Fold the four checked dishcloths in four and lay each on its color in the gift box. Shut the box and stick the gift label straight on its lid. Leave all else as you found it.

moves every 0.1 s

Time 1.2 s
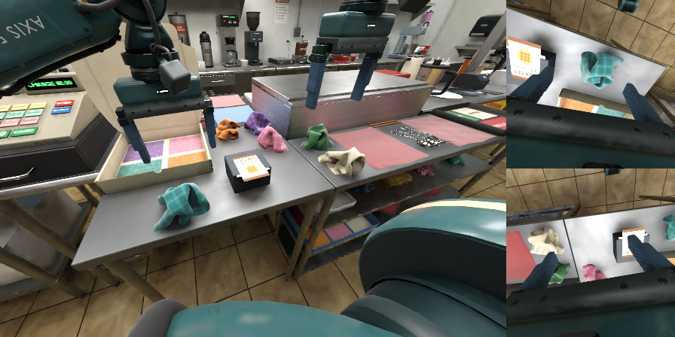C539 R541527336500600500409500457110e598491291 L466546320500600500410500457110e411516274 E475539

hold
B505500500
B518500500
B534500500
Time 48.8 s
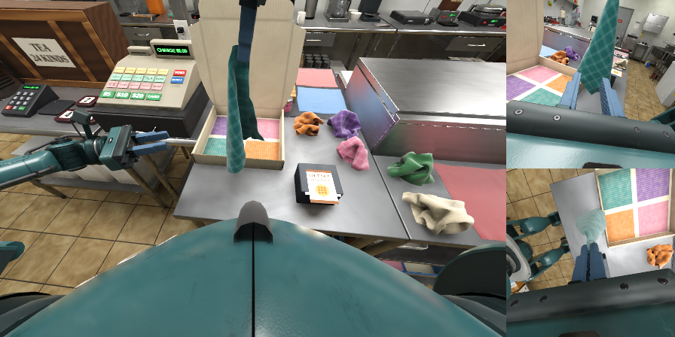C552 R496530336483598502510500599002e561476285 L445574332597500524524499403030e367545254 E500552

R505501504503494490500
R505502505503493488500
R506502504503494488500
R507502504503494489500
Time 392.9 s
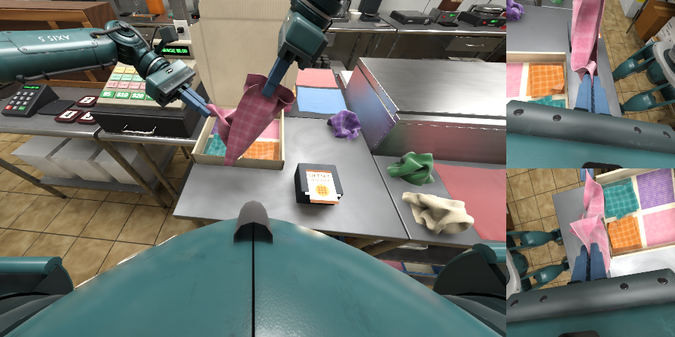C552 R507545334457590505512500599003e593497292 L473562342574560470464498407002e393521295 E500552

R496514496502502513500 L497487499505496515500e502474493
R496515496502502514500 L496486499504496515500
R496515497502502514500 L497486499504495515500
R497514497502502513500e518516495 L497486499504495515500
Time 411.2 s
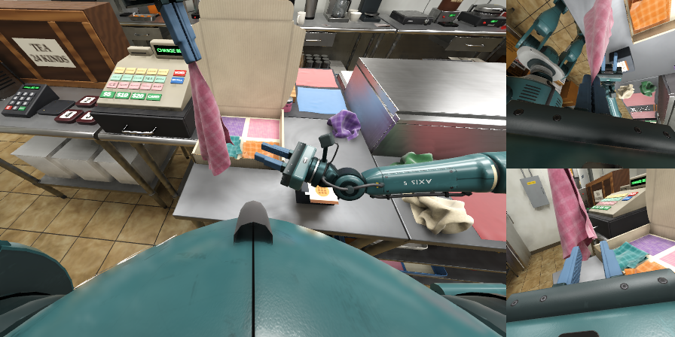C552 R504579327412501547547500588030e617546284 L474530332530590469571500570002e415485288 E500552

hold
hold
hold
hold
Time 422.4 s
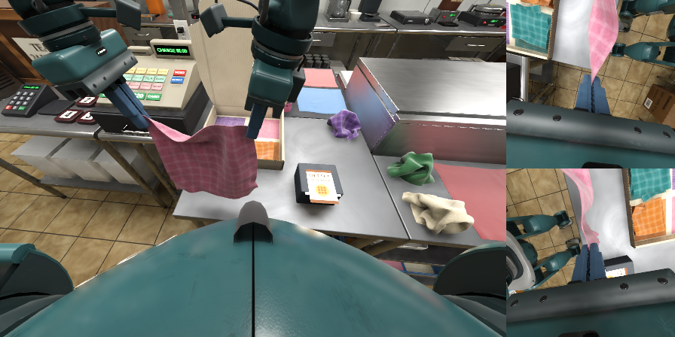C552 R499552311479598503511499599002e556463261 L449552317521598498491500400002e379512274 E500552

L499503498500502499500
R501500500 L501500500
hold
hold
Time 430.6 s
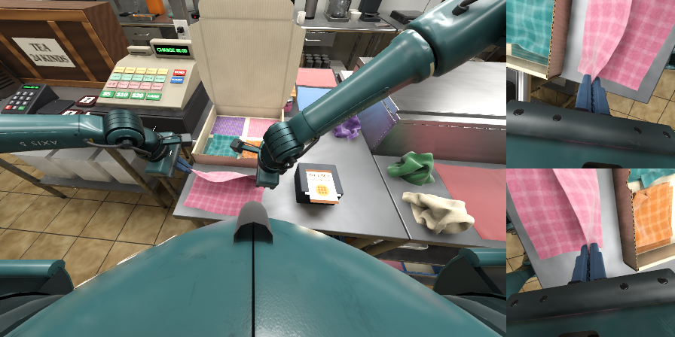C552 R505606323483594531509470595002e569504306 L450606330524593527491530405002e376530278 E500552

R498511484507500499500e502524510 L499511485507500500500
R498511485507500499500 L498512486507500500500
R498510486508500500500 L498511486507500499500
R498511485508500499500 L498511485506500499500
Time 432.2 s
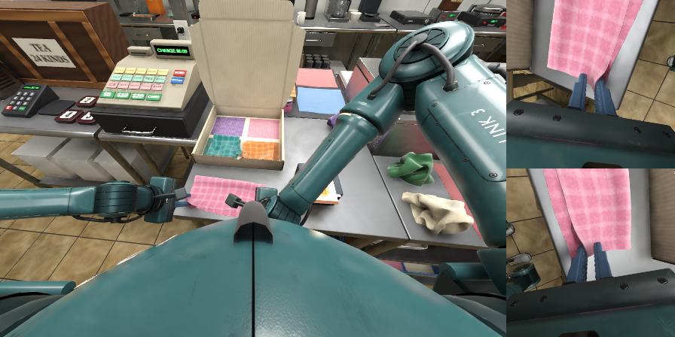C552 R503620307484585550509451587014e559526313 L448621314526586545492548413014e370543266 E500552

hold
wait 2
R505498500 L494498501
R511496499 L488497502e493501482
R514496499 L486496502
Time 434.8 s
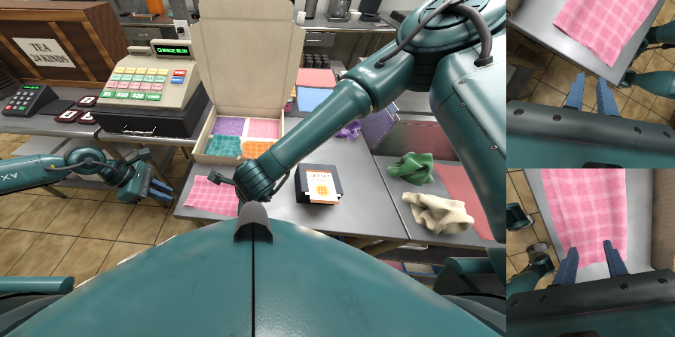C552 R494614310491595531509470595040e557518312 L435619316551586506523493403020e367540257 E500552

R486497503495500498500 L497499501487494491500
R486497503495501498500 L496498501487494491500
R486497503495501499500 L497498501486494491500
R486497503495500499516 L498498501486494491504
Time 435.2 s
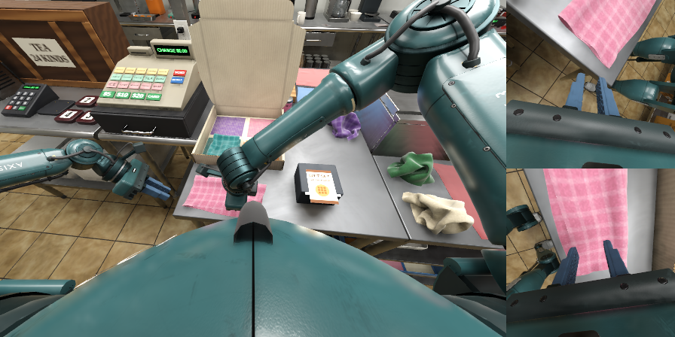C552 R488613311494597524509477597040e553518312 L433618316562578494529470409020e368541260 E500552

R487499504496500499500 L499500501487494491500
R487502505497500499500 L501502502487494492500e504502512
R487504505497500499500 L502504502487494492500
R487504505497500499500 L502503503487494491500
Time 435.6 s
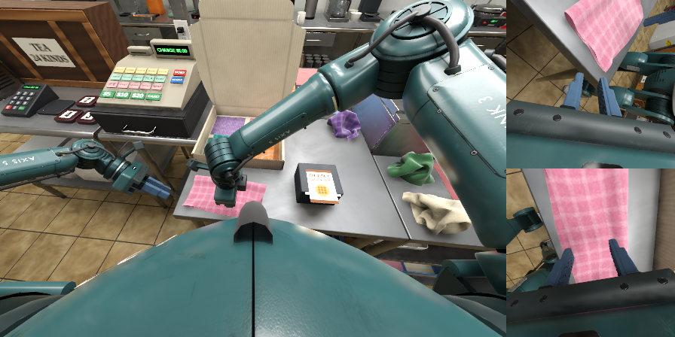C552 R482613313496598518508482598056e549521312 L433618317573567485531449420024e370542265 E500552

R486503505498501500500 L502503502487494491500
R486503504498501500500 L502503503487495491500
R487503504497500499500 L502503503487495492500
R487503504497500499500 L502503504487494492500
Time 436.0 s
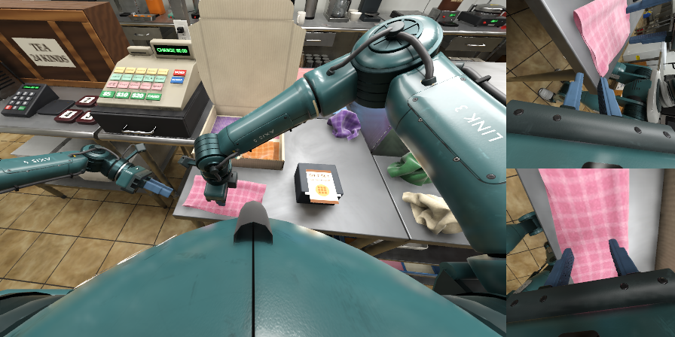C552 R477615315497599514509486599056e544525312 L434620318582553480529430435024e373546270 E500552

R486503504497500499500 L501503504487494491500
R486504504498500499500 L501502503487494491500
R486504504498500500500 L501502503487494492500
R486504504497500500500 L502502504487494492500
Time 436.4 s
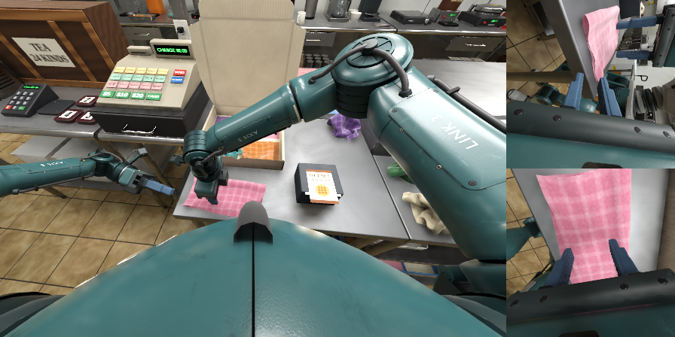C552 R471616317498599511509490599056e539529311 L435620320589540479525417451024e376552274 E500552

R487504505497501499500 L502502504487494491500
R487504505497501499500 L501503504487494491500
R486503505498500499500 L501503504487494491500
R486503505498500499500 L502502504487494491500
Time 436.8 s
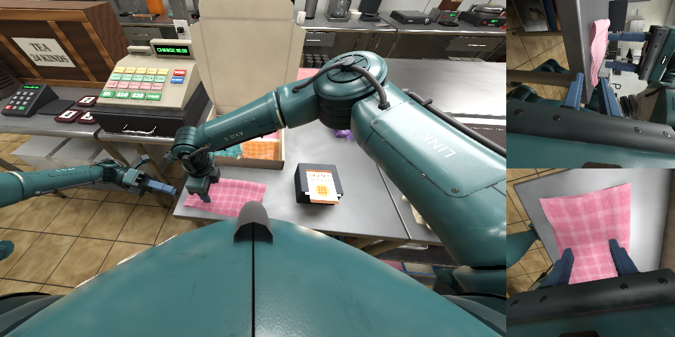C552 R465618319500600506510494599056e534533310 L435622322596521481516405473024e379558278 E500552

R487504505498500500500 L501502504487494492500e509512508
R487504505497500500500 L500503505487494492500
R486503505497500499500 L501503505487494491500
R487502504 L501503504488495492500
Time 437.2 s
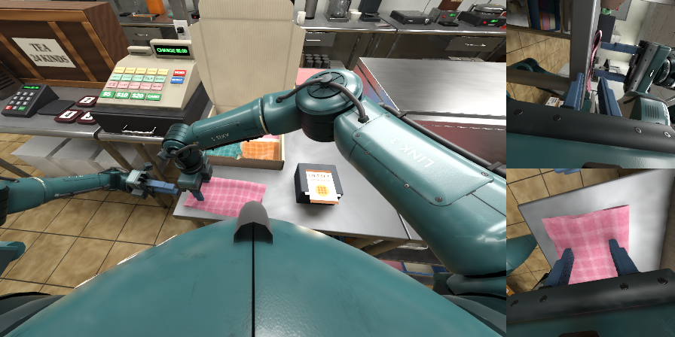C552 R460620321500600502510498600056e527538308 L436623323599508486506401491024e383564280 E500552

R492501502499500500500 L500501503492497495500
hold
L500500500
hold
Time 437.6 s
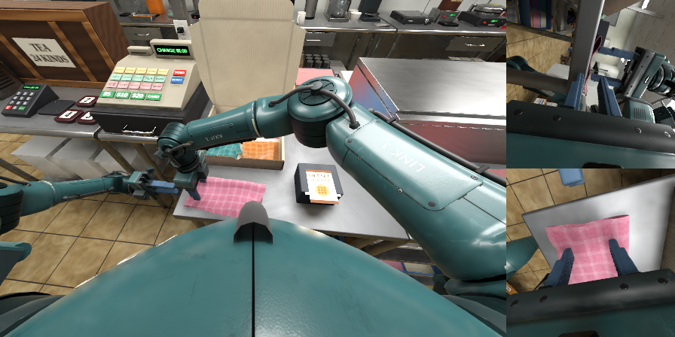C552 R457620322501600500510500600056e525539307 L436623324599500490500400501024e385567281 E500552

R500501501
R500504501 L503500499
R500507500 L506501498
R500507499e500509500 L508501498
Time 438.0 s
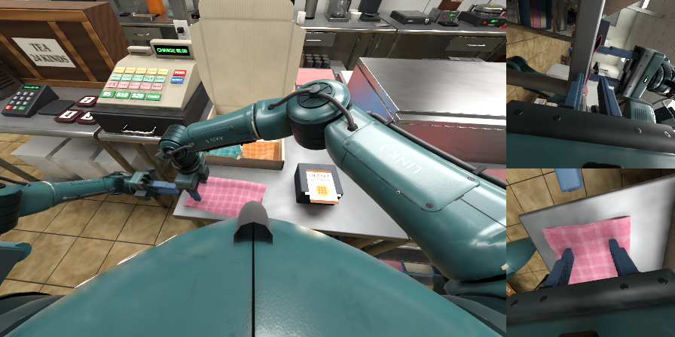C552 R457622322501600500510500600056e525540307 L438623324599500490500400501024e385566280 E500552

R500507500e501511500 L508501498
R500505500e500508500
L501500499
hold
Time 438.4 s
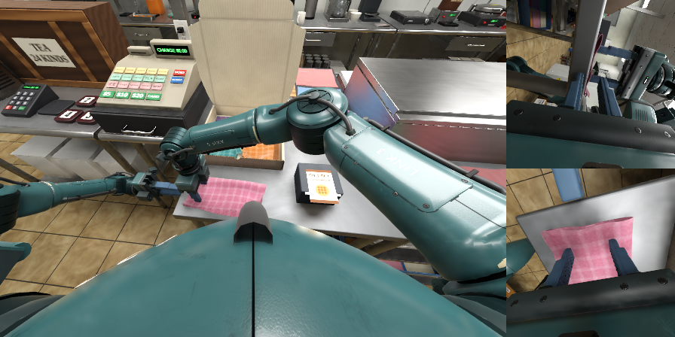C552 R457623322501600500510500600056e526543307 L439623323599500490500400501024e384566280 E500552

hold
R497501501
R494501501
R493501501
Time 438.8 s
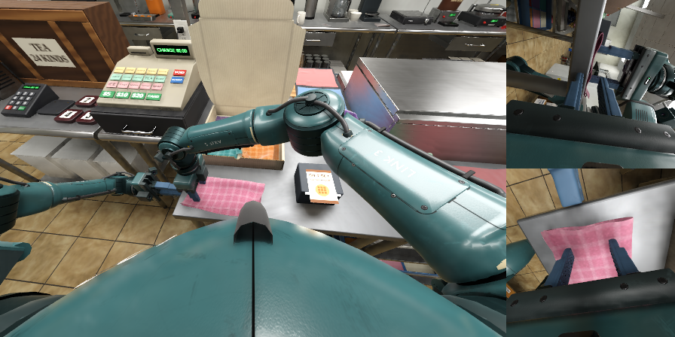C552 R455623323501600500510500600056e524543307 L439623323599500490500400501024e384566280 E500552

R493501500
R492501500e494510496
R491501500e497518495
R491501499e497525494
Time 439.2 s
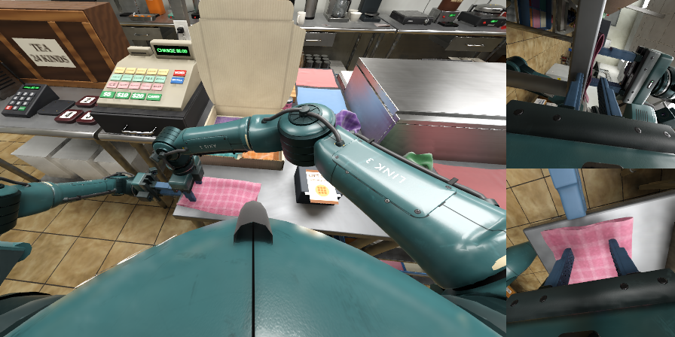C552 R452624323501600500510500600056e522548305 L439624323599500490500400501024e384566280 E500552

R493501500e498528493
R497501501e500521495
Re501509498
hold
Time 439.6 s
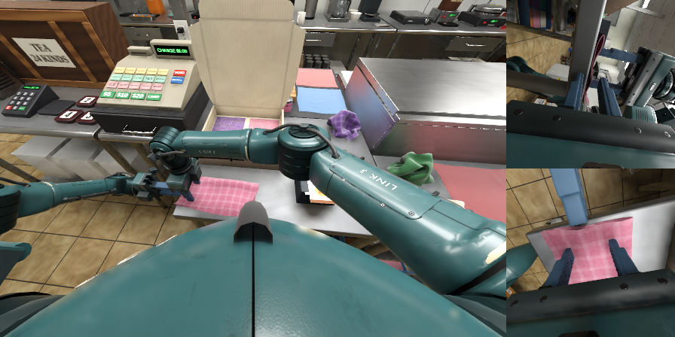C552 R451623323501600500510500600056e522556303 L439624323599500490500400501024e384566280 E500552

hold
R498501500e499511496
Re499519493
hold
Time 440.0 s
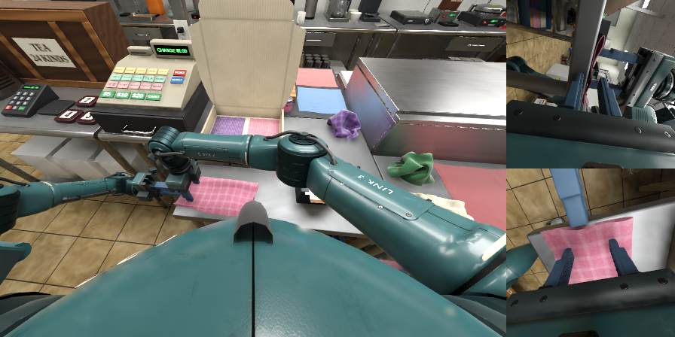C552 R450623323501600500510500600056e522560302 L439624323599500490500400501024e384566280 E500552

hold
hold
R498501500501500505500
R496501500501500509500
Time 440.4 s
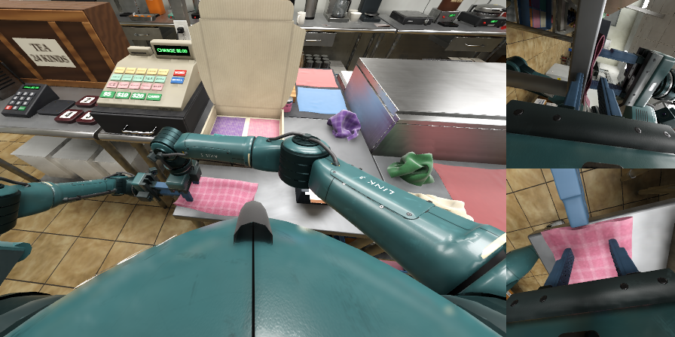C552 R450623323496600501510500600056e523561302 L439624323599500490500400501024e385566280 E500552

R496501501501500511500
R495501501501500512500
R493501501502500514500
R490501501502500515500
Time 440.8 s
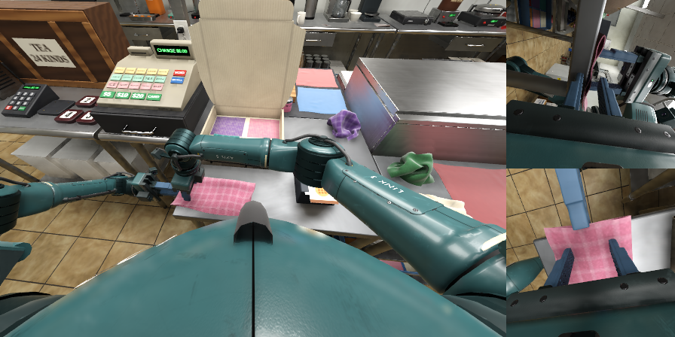C552 R448623323480598502510500600056e532565305 L439624323599500490500400501024e384566280 E500552

R488502501501500515500
R488502501501500514500
R493502500501500509500
R497503500
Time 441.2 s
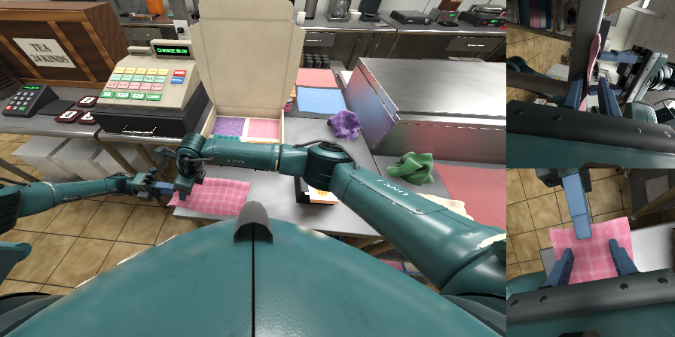C552 R444623324462592504510500600056e537569305 L439624323599500490500400501024e384566280 E500552

hold
hold
hold
L500501501500500500476
L500502501
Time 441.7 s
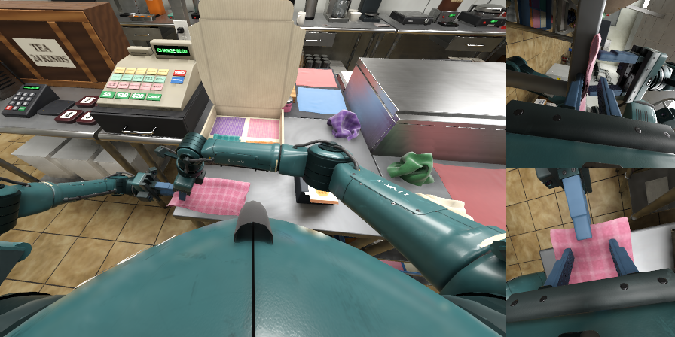C552 R443623324462592504510500600056e537569305 L439624323599500490500400501019e385566280 E500552

hold
hold
hold
hold
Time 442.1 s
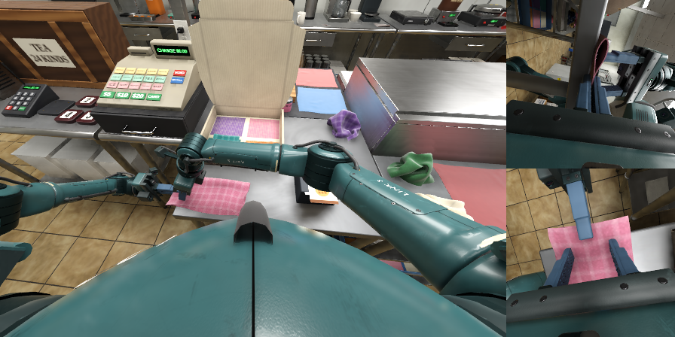C552 R443623324462592504510500600056e538569305 L439624323599500490500400501003e385567280 E500552

hold
hold
R504495499501500501494e507503501
R508487498501500502500
R510482498500500502500
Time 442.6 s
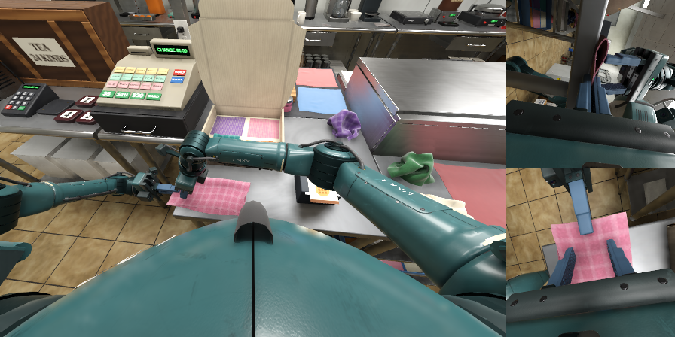C552 R446619323460592505510499599050e541569305 L439624323599500490500400501003e385566280 E500552

R511481499500501502490
R517483501500504502500 L500499499500500501500
R524484503500506501500 L500497499500500503500
R527485504500508501500 L500495500501500504500
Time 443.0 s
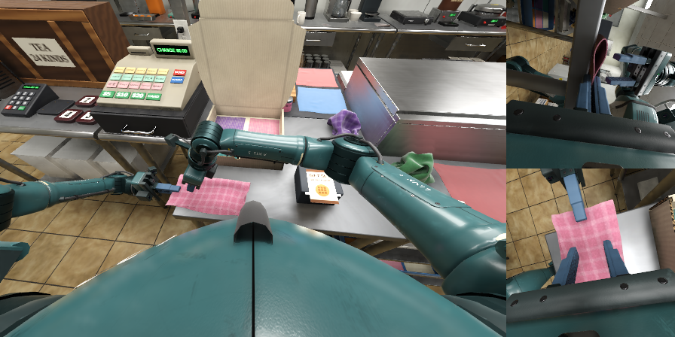C552 R453612323458591507515499599040e550567307 L439623323599502490502400501003e384565280 E500552

R527486504500508501500 L501496501501500503500
R527486504500508501500 L500496501500500503500
R527486505500508501500 L500496500500500503500
R528487504500508500500 L500496500500500503500
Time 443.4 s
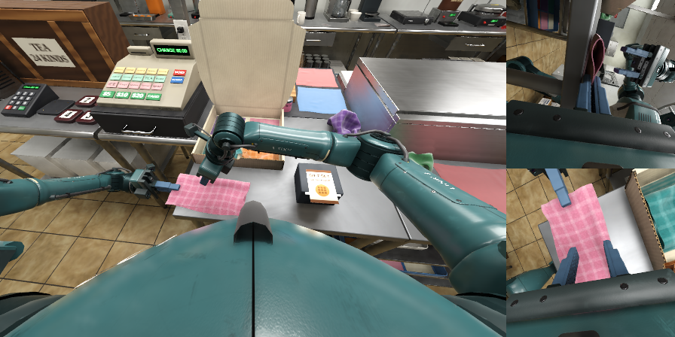C552 R465606325458590513528499596040e562566308 L439621323599507490507400500003e381562279 E500552

R528487504500508500500 L500496500500500503500
R527486504500508501500 L500497500500500504500
R527486503500508501500 L500496500500500504500
R527486503500508501500 L500496500501500503500
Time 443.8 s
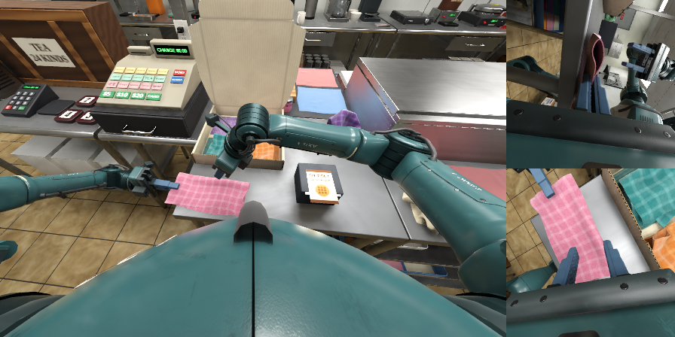C552 R478599327459589519541499591040e573564307 L439619323599513490513401500003e379558277 E500552

R527486503500508501500 L500496500501500503500
R528486504500508500500 L500496501500500503500
R529487505501509500495 L500495500500500504500
R531490508501511501500 L502492499501500507500
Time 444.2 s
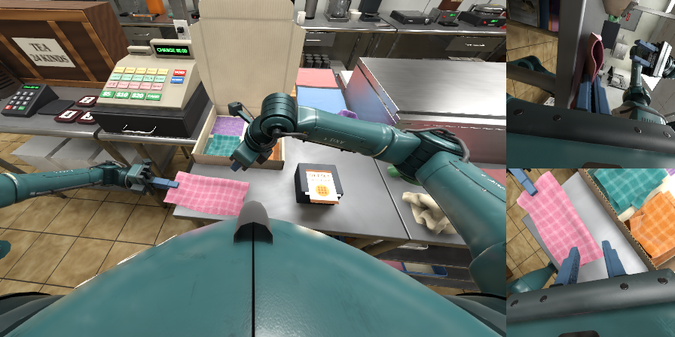C552 R491593328461588525552499585035e584562305 L440617323598518490518402499003e378556276 E500552

R533492511501513501500 L504488500501500509500
R533493512502514501500 L505486500501500510500
R533493512502515501500 L505486500501500511500
R533493511502515501500 L504486500501500511500
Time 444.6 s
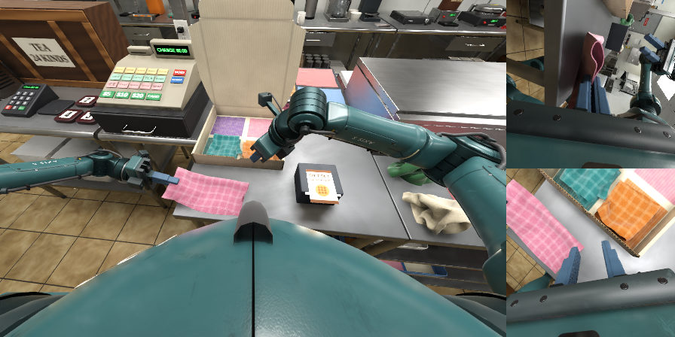C552 R505590334466587536570498572035e595560300 L442611323594534490534406497003e374548272 E500552

R533494511502515502500 L504486500501500510500
R533495511501515502500 L505486500501500510500e495483493
R533495512501515501500 L505486501501500511500e496483494
R533494512502514501500 L505485501501500511500e497484496
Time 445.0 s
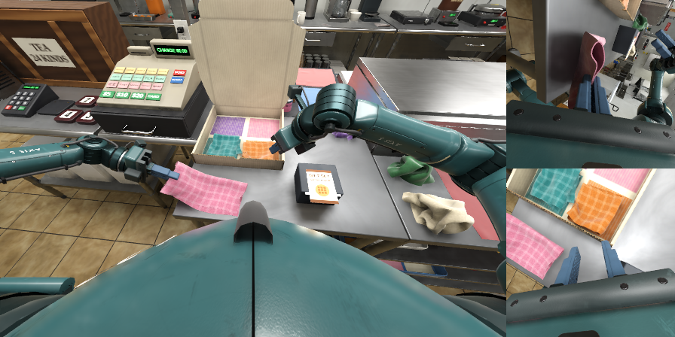C552 R518587338471585544583499556035e604559294 L443606323588546491546411496003e371541269 E500552

R533493511502514501500 L504486500501500510500e497487495
R533493511502515501500 L503486499501500510500
R533493510502515501500 L503485499501501510500
R533493510502515501500 L504485500501500511500
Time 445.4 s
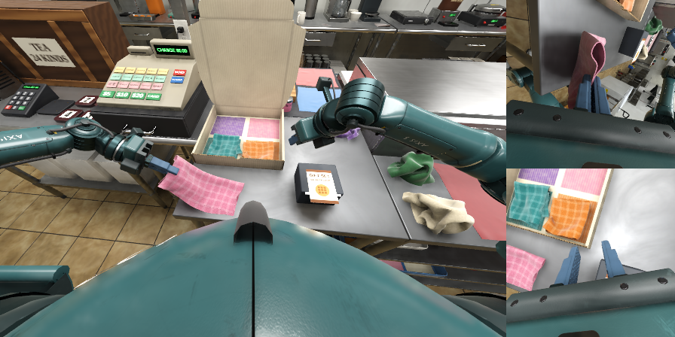C552 R535584343482583552594499534035e612557288 L445599323579561492561421494003e370536267 E500552

R534494511502515501495 L505485501501500511500
R532498512502515500500 L508483501501500511500
R530501512502515500500 L512481500501500512500
R529503512502515500500 L514481500501500513500
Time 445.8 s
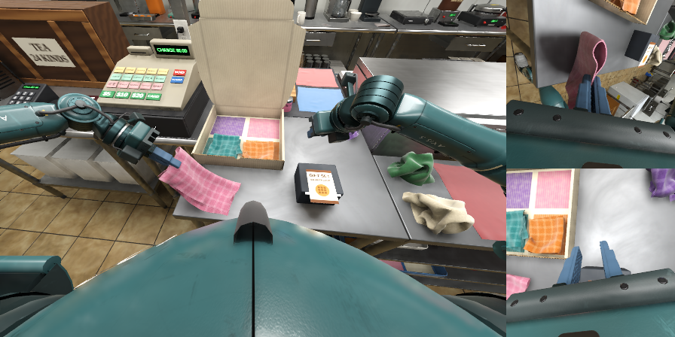C552 R548583348493581558599499512030e616556282 L449591323567574494574433493003e371530267 E500552

R530504511502515500500 L515481501501501513500
R530504511502515499500 L515480501501500512500
R530503511502515499500 L514480501501500512500e512475514
R530503511502515500500 L514480501501500513500
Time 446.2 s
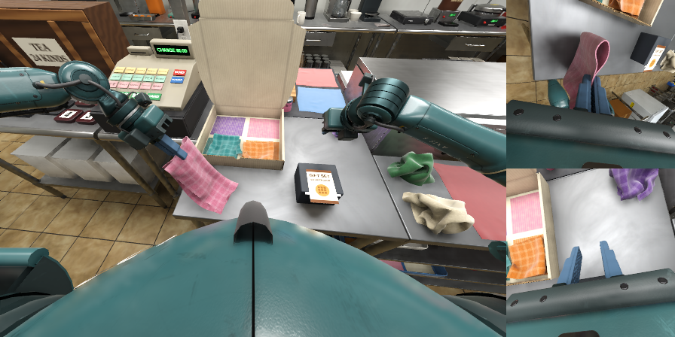C552 R561585353507580560599499489030e619556279 L455582324551586495585448492003e375521273 E500552

R531504510502516500500 L515480502501500513500
R530504510502516499500 L515480502501500512500
R530503510502515499500e502497498 L514480500501500512500
R530503510502515500500 L514480500501500513500
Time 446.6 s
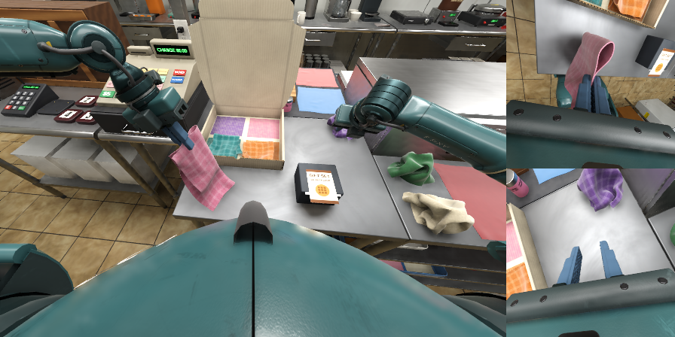C552 R575586357522578559594499466030e620556278 L462574324534594497594466491003e384510280 E500552

R528503509502514500500 L514482500501500512500
R517503505501509500500 L509489501501500507500
hold
R499499500
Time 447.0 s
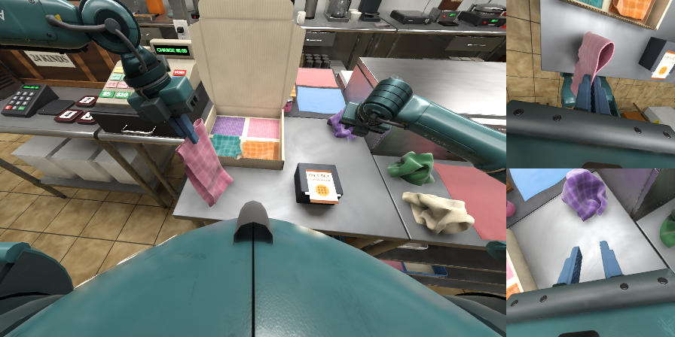C552 R581587359528577557590500456030e620556277 L465570324526597498596474491003e390503284 E500552

L500500499
hold
L501499500500501501500
L504494503502506502500
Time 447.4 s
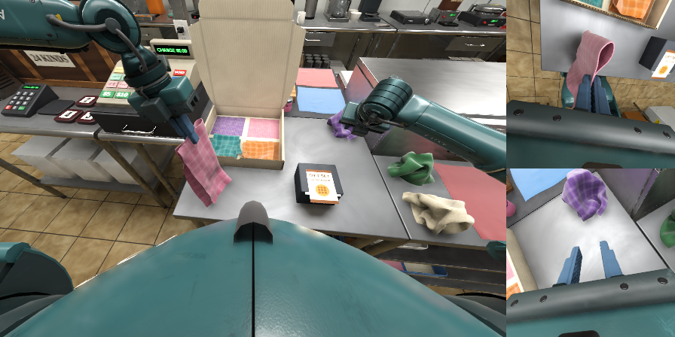C552 R581587359528577557590500456030e620555277 L465569324525597498596475489003e390503284 E500552

L508489505504512503500
L511486505504515504500
L511486505505515504500
L511486505505515504500
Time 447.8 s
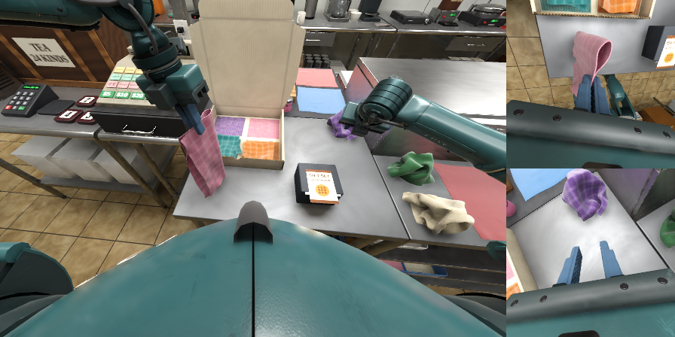C552 R581587359528577557590500456030e620555277 L469563327519598500593482467003e396500287 E500552

R500500500 L511486506505515504500
L512485506505515504500
L511485505505515504500e515490504
L511485505505515504500e514490503
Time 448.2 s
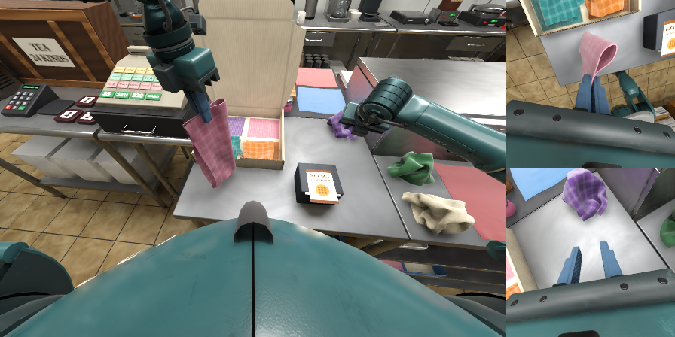C552 R581587359528577557590500456030e620555277 L474557329513599503583490446003e402496289 E500552

L511486506505515504500e514492504
L511486506505515504500
L511486507505515504500
L512489511505515504500
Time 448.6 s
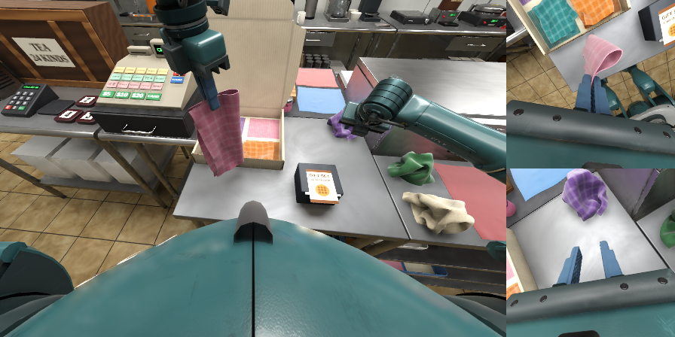C552 R581587359528577557590500456030e620556277 L479550332509599508569500428003e408493291 E500552

L513494515505516504500
L514497517505516504500
L515497518505516504500
L516495517506516504500
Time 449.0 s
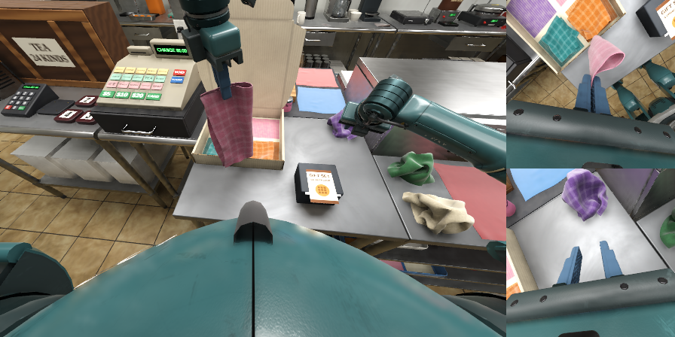C552 R581587359528577557590500456030e620555277 L486549340505599514549509414003e416493295 E500552

L515495516506516504500
L515495516505516504500
L515495517505516504500
L515495517506516504500
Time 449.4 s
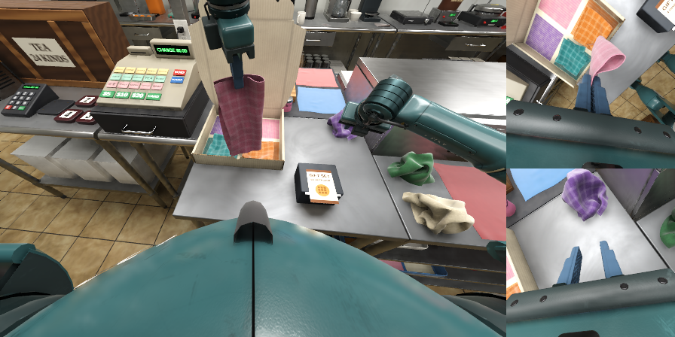C552 R581587359528577557590500456030e620556277 L492546347503598520526519405003e424493299 E500552

L515496517506515504500
L514499519505513503500e518501505
L513502522503510502500
L511504524503508502500
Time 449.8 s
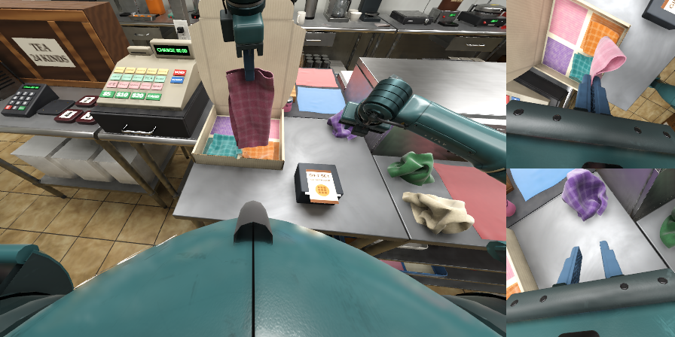C552 R581587359528577557590500456030e620556277 L498546354503597525509525404003e432494301 E500552

L511504524503507502500
L511503523503507502500
L511502523503507502500
L510501522503508502500
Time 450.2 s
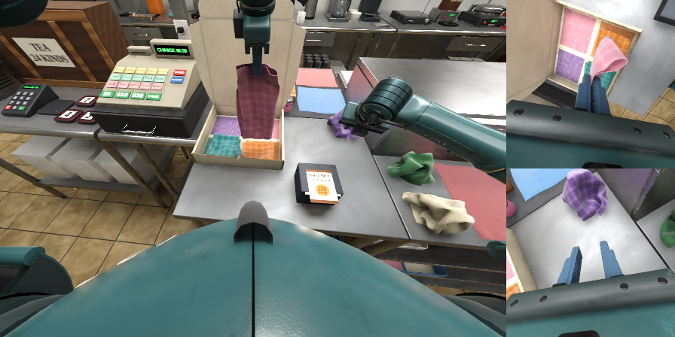C552 R581587359528577557590500456030e620556277 L503547366503596529497529404003e441499305 E500552

L510502522503507502500
L509506523504505501500
L508512523504502500500
L506514523505500499500
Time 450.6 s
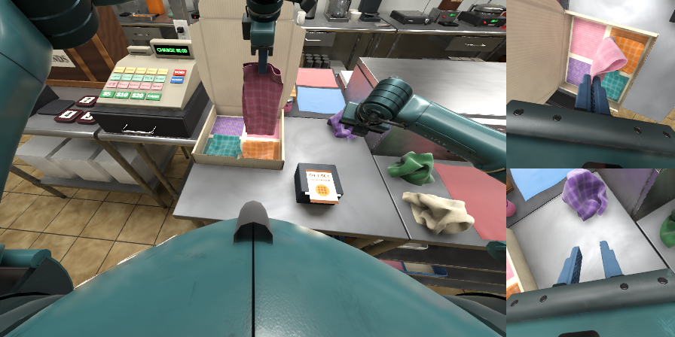C552 R581587359528577557590500456030e620556277 L507551376503594534491534406003e448504307 E500552

L506514523505500499500
L507513523505500499500
L506513522505500500500
L504509514504500500500
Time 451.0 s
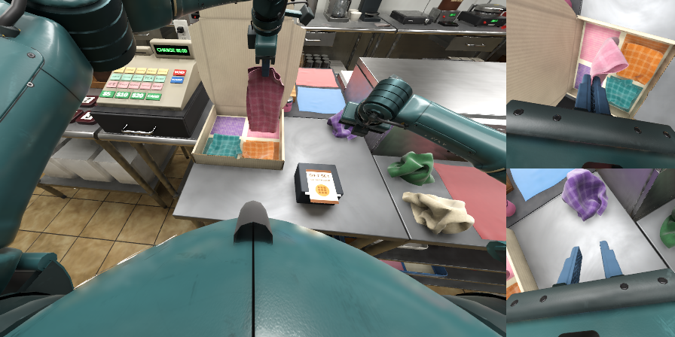C552 R581587359528577557590500456030e620556277 L510556384504592539491539408003e455510309 E500552

hold
hold
hold
hold
